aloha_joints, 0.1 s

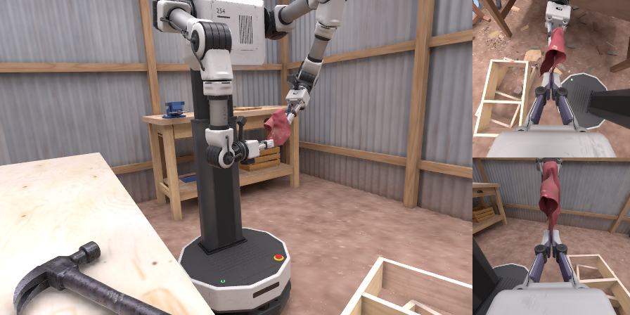R joints 71 1 75 -103 89 171, 377 -39 865, -22 98 0, 97 22 9, 2. L joints 99 -9 133 134 -68 -32, 346 71 932, 23 -69 -68, -95 -31 0, 2. Torso joints 817. Camera 1146 -615 1035, -84 49 -22, 51 86 -6
[1.733, -0.153, 2.326, 2.340, -1.193, -0.559, 0.02, 1.242, 0.011, 1.315, -1.804, 1.562, 2.978, 0.02, 0.817]

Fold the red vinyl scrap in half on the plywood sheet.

[1.713, -0.137, 2.315, 2.324, -1.211, -0.571, 0.00, 1.243, 0.011, 1.316, -1.804, 1.561, 2.977, 0.00, 0.817]
